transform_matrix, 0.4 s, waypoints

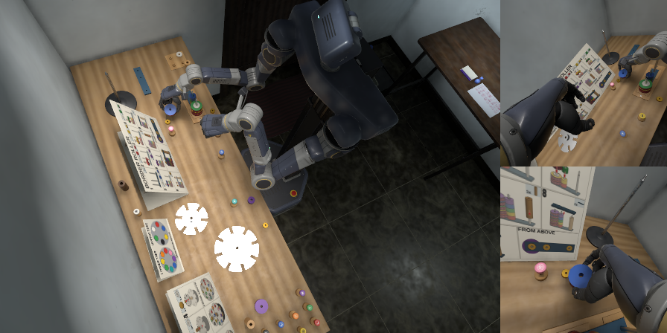R 506 -351 81, 13 22 -97, 87 -50 0, 32, tips 15 14 124, 15 78 125, 6 45 63, -10 43 56, -22 42 51. L 424 -52 356, -6 -15 -99, -86 51 -2, 26, tips 15 -18 125, 15 -75 125, 6 -43 74, -10 -40 66, -21 -39 60. Base. Camera 656 430 1393, -26 -26 -93, -89 44 13
right matrix: 0.483 0.867 0.126 0.506 0.839 -0.499 0.218 -0.351 0.251 0.000 -0.968 0.081; gripper: 0.032; thumb: 0.015 0.014 0.124; index: 0.015 0.078 0.125; middle: 0.006 0.045 0.063; ring: -0.010 0.043 0.056; little: -0.022 0.042 0.051
left matrix: -0.511 -0.857 -0.062 0.424 -0.845 0.514 -0.147 -0.052 0.158 -0.023 -0.987 0.356; gripper: 0.026; thumb: 0.015 -0.018 0.125; index: 0.015 -0.075 0.125; middle: 0.006 -0.043 0.074; ring: -0.010 -0.040 0.066; little: -0.021 -0.039 0.060
base: 0.000 0.000 0.000

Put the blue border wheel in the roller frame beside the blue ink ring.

right matrix: 0.456 0.890 -0.016 0.480 0.889 -0.456 -0.031 -0.295 -0.035 0.000 -0.999 0.091; gripper: 0.017; thumb: 0.015 0.024 0.123; index: 0.015 0.070 0.124
left matrix: -0.479 -0.876 -0.055 0.415 -0.864 0.482 -0.149 0.006 0.157 -0.023 -0.987 0.371; thumb: 0.015 -0.019 0.125; index: 0.015 -0.074 0.125; middle: 0.006 -0.044 0.074; little: -0.021 -0.039 0.059
